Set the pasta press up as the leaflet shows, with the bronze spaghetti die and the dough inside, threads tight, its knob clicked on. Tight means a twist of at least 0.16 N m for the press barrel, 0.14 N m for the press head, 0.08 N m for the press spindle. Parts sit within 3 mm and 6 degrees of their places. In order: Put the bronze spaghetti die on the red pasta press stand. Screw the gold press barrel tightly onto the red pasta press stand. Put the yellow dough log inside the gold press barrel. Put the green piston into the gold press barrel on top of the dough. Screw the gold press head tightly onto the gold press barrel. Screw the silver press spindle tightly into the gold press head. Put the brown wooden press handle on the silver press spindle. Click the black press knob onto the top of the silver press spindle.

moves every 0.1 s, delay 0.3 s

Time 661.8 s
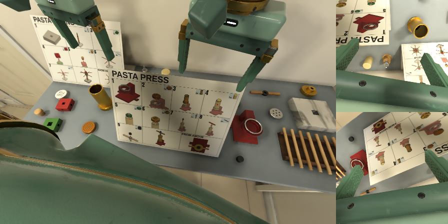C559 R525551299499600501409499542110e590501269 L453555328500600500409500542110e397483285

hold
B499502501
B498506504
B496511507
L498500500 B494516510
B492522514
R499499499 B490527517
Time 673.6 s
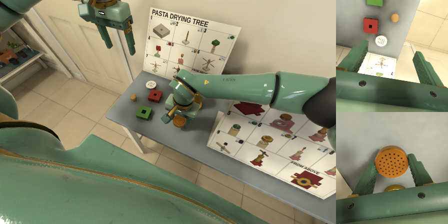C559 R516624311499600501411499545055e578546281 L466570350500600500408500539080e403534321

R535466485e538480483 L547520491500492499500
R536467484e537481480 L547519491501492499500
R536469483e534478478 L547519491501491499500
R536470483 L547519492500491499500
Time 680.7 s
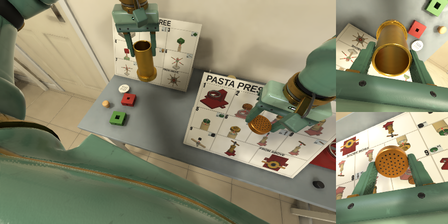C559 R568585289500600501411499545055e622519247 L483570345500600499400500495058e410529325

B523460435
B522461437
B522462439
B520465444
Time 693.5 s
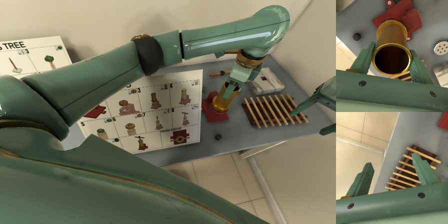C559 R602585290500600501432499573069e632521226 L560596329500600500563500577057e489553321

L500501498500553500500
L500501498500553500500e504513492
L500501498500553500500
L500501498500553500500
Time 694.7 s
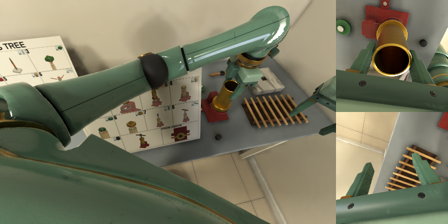C559 R602585290500600501432499573069e632521226 L560597329500600500503500400057e492561316

hold
L499501498500501500500
hold
L499503498500500500514
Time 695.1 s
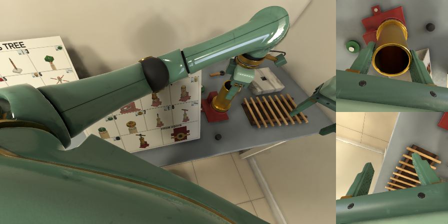C559 R602585290500600501432499573069e632521226 L560597329500600500466500406057e492563315

L499502498500500500510
L499499499500498500500
L500498500500488500500
L500499500501477500500
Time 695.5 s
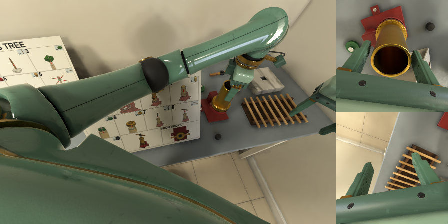C559 R602585290500600501432499573069e632521226 L560597329500600500466500406071e492563315

L499500500501465500500
L499499500500455500500
L500499500500450500500
L500500500500449500500
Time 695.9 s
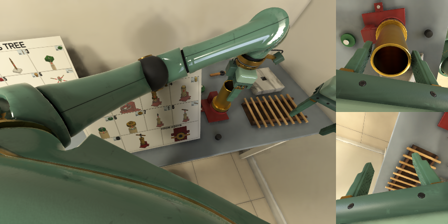C559 R602585290500600501432499573069e632521226 L560597328500600500490500400067e492562316

L500499500500449499500
L499499499500449499500
L499499499500449500500
L500499500500450500500
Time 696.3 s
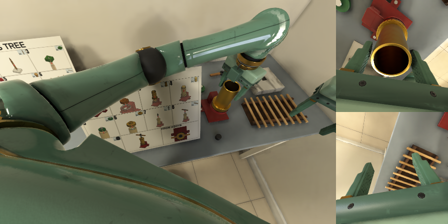C559 R602585290500600501432499573069e632521226 L560597329499600500562501421067e490558318

L500499500500450500500e498494503
L499499500500449500500
L499500499500449500500
L500499500500449500500
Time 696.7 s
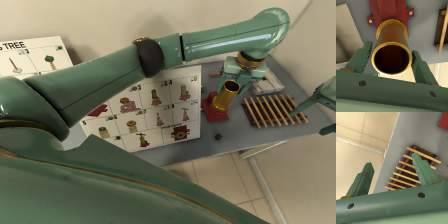C559 R602585290500600501432499573069e632521226 L560597328500600500597500478067e489554321

L500499500500450500500
L499499500500450500500
L499500499500449500500
L500499499500449500500
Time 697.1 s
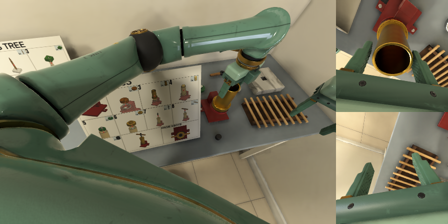C559 R602585290500600501432499573069e632521226 L560597328500600500585500553067e488550322

L500499500500450500500
L500500500500449499500
L499500500500449499500
L499499499500449500500
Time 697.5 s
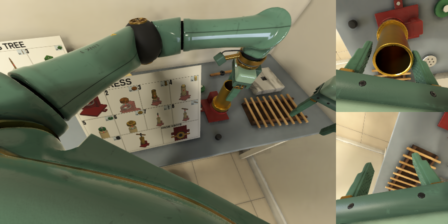C559 R602585290500600501432499573069e632521226 L560597328499600500524500597067e488545323

L500499499500450500500
L500499500500450500500
L499499500500450500500
L499499500500450500500
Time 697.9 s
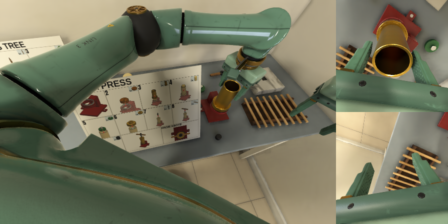C559 R602585290500600501432499573069e632521226 L560597328500600501440499580067e488540324

L500499499500449499500
L500499499500451499500
L499499500500460500500
L499500500500472500485
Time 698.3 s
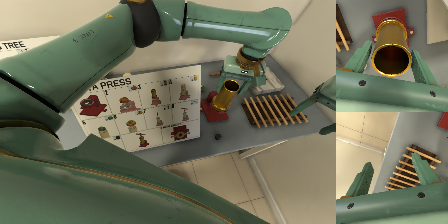C559 R602585290500600501432499573069e632521226 L560597329499600500401499515067e488535324

L500499500500486500500
L500499499500498500500
L499499499500511500500
L499499499500524500500
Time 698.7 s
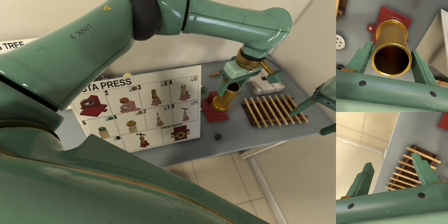C559 R602585290500600501432499573069e632521226 L560597329500600500407500463057e488531324

L499499499500538500492
L500499499500548500500
L500499499500553500500
L500499499500553501500
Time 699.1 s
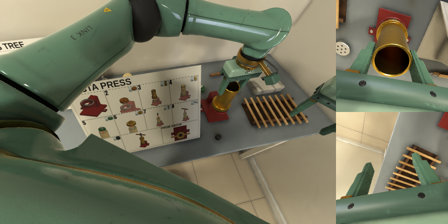C559 R602585290500600501432499573069e632521226 L560597329500600500401500486058e488532324

L500499499500553501500
L500499499500553501500
L500499499500553501500
L500499499500553501500
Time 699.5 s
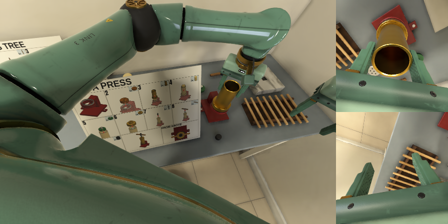C559 R602585290500600501432499573069e632521226 L560597329500600500421500562058e487538324

L500499499500553500500
L500499499500553500500
L500499498500553500500
L500499498500553500500
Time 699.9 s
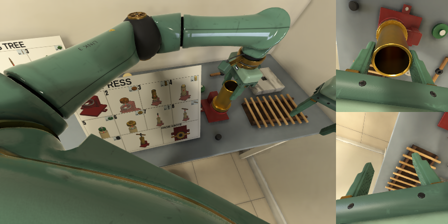C559 R602585290500600501432499573069e632521226 L560597329500600500492500600058e488543324

L500499498500553500500
L500499498500553500500
L500499498500553500500e503513495
L500499498500553500500
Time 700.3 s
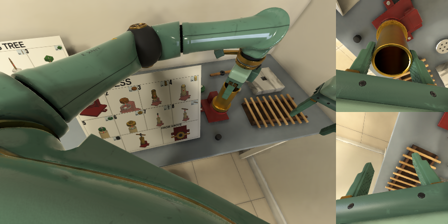C559 R602585290500600501432499573069e632521225 L560597329500600500567500574058e488548323

L500499498500553500500
L500499498500554500500
L500499498500554501500
L500499498500553501500
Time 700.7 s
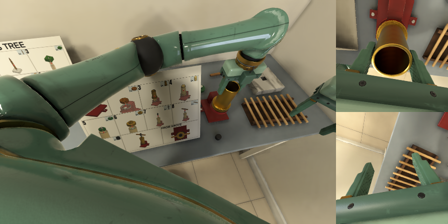C559 R602585290500600501432499573069e632521226 L560597329500600500600500502058e489553321

L499499498500553501500
L499499498500553501500
L499499498500553501500e505510492
L499499498500553500500
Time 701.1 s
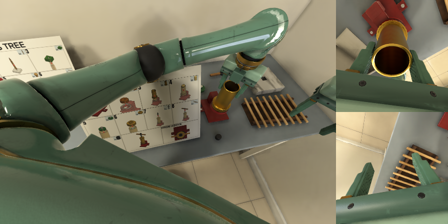C559 R602585290500600501432499573069e632521226 L560597329500600500569500428058e490557319

L500499498500553500500
L500499498500552500500
L499499498500542500500
L499499498500530500500
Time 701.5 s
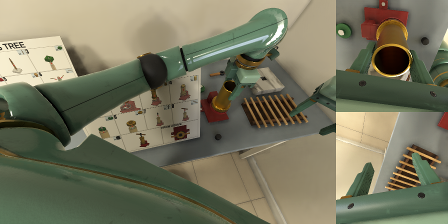C559 R602585290500600501432499573069e632521226 L560597329500600500505500400058e491562316

L499499499500516500500
L500499499500505500500
hold
hold
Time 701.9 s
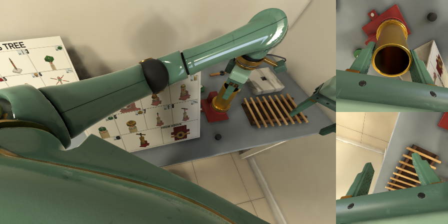C559 R602585290500600501432499573069e632521226 L560598329500600500442500418058e492564314

L499499499500500500514
L499499499500498500510
L500499499500488500500
L500499499500477500500
L499499500500465500500
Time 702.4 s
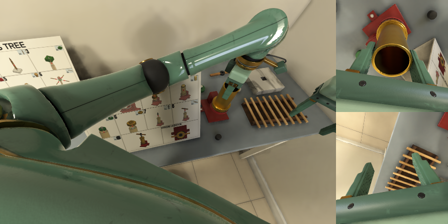C559 R602585290500600501432499573069e632521226 L560598329500600500441500419058e492564314

L500499500500454500500e498495504
L500500499500449500500
L500500499500449500500
L499499500500449500500
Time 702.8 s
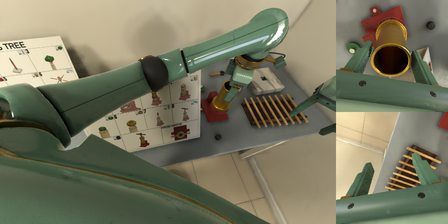C559 R602585290500600501432499573069e632521226 L560597329500600500471500404068e492562316

L499499500500449500500
L500499499501449500500
L500499499501449500500
L499500500500449499500e497494504
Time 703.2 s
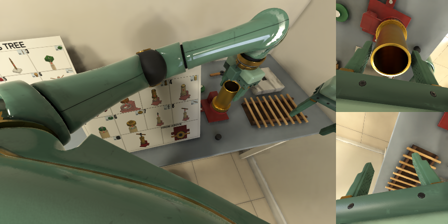C559 R602585290500600501432499573069e632521226 L560597329500600500546500411068e490559318

L499500500500449499500
L500499499500449500500
L500499500500448500500
L499500500500449500500
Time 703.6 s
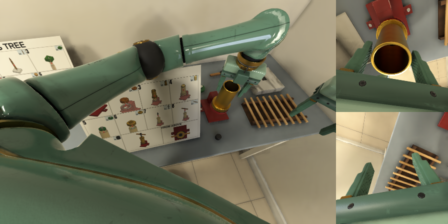C559 R602585290500600501432499573069e632521226 L560597328500600501592501462068e489555320

L499499500500449500500
L500499499500449500500
L500499499500449500500
L500499500500449500500
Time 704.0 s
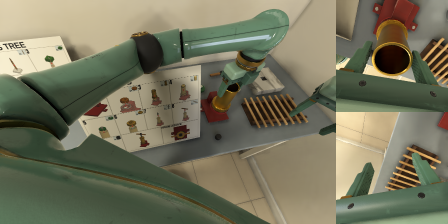C559 R602585290500600501432499573069e632521226 L560598329500600501588500547068e488551322

L499499500500449499500
L499499500500449499500
L499499499500449500500
L500499500500449500500e500492501
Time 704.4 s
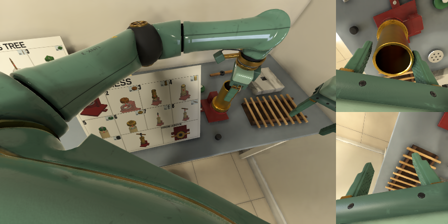C559 R602585290500600501432499573069e632521226 L560598329499600501529500596068e488546323

L500499499500449500500
L500499500500449500500
L500499500500450499500
L499500499500460499500
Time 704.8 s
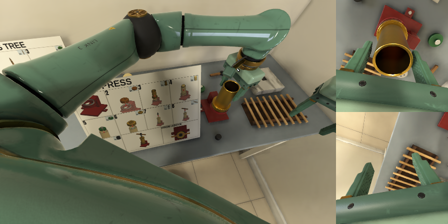C559 R602585290500600501432499573069e632521226 L560597329499600501461499592068e488542324

L499500500500472500485
L500499500500485500500
L500499499500497500500
L500499499500511500500
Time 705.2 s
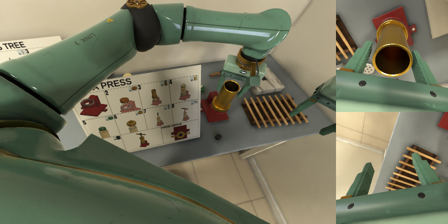C559 R602585290500600501432499573069e632521226 L560597329500600501409499541068e488537324

L500499499500523500500
L500499499500537500492
L500499499500547500500
L500499499500551500500
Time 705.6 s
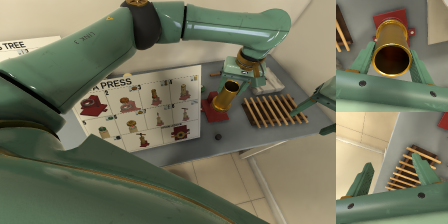C559 R602585290500600501432499573069e632521226 L560597329500600500404499529058e488537324

L500499499500551500500
L500499499500551501500
L500499498500551501500
L501499498500552500500
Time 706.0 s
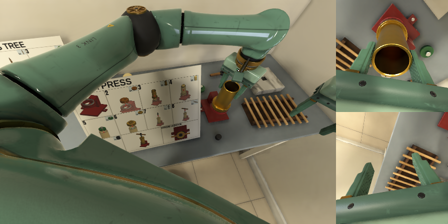C559 R602585290500600501432499573069e632521226 L560597329500600500434500575058e487541324

L501499498500552500500
L501499498500551500500
L500499498500551500500
L500499498500552500500
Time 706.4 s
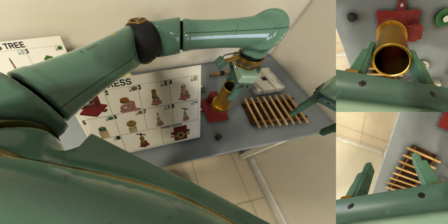C559 R602585290500600501432499573069e632521226 L560597329500600500517500599058e488546323

L500499498500552500500
L500499498500551500500
L500499498500551500500
L500499498500552500500
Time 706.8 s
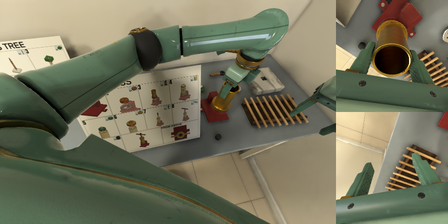C559 R602585290500600501432499573069e632521226 L560597329500600500582500557058e488550322

L500499498500550500500e504511494
L500499498500541500500
L500499498500530500500
L500499498500526500500
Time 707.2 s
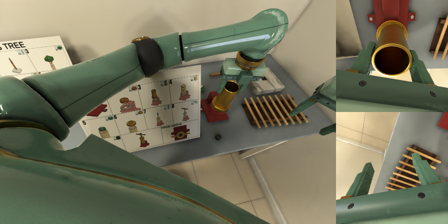C559 R602585290500600501432499573069e632521226 L560598329500600500598500482058e489554321

L499499498500526500500
L499499498500525500500
L499499498500525501500
L499499498500525501500
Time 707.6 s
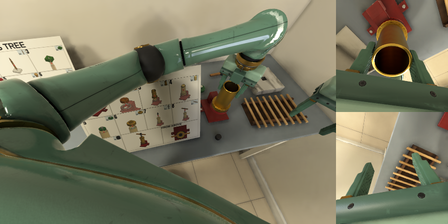C559 R602585290500600501432499573069e632521226 L560598329500600500576500435058e490558319

L500499498500525500500
L499499498500526500500
L499499498500526500500
L499499498500526500500
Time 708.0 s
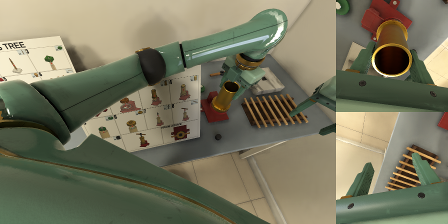C559 R602585290500600501432499573069e632521226 L560598329500600500546500411058e490559318

L500499498500525500500
L500499498500519500500
L500499499500495500500
L500499499500489500504
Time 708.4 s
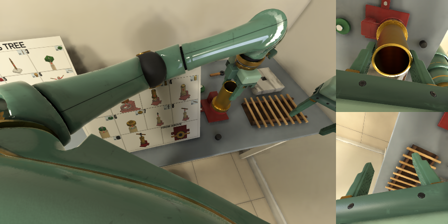C559 R602585290500600501432499573069e632521226 L560598329500600500510500400058e491561317

L500499499500495500500
hold
hold
L500499499500499500517
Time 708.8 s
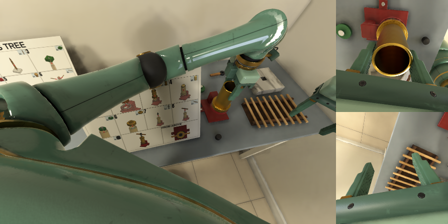C559 R602585290500600501432499573069e632521226 L560598329500600500504500400057e491561317

hold
hold
L499500500
hold
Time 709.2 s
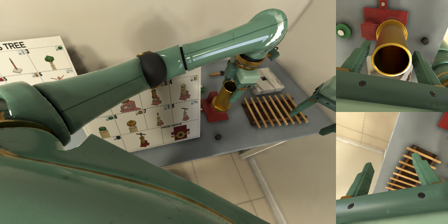C559 R602585290500600501432499573069e632521226 L560598329500600500505500400074e491561317

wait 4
L499500500
hold
hold
hold
Le498494504
Le495484510
L500499500e494476513
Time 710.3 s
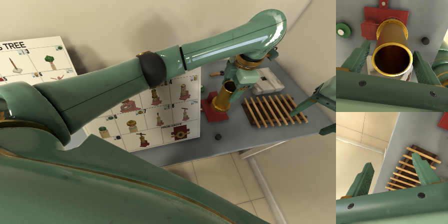C559 R602585290500600501432499573069e632521226 L560598329500600500505500400074e491561317

Le494473512
Le495472510
Le496472508
Le498471506
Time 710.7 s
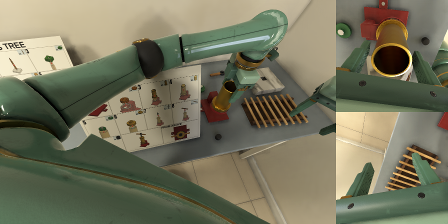C559 R602585290500600501432499573069e632521226 L560598329500600500505500400074e489555321

Le500470503
Le500474501
hold
hold
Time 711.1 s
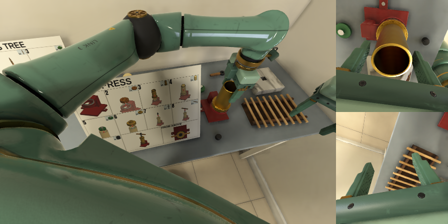C559 R602585290500600501432499573069e632521226 L560598329500600500505500400074e488542324

hold
L499490500
L499481500
L500475500
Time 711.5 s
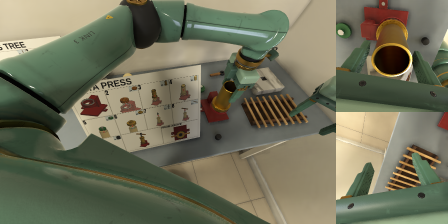C559 R602585290500600501432499573069e632521226 L560598329500600500505500400074e488536324

L499472500500499500500
L495472501500496500500
L488473503500493500494e489478504
L477475508500486500500
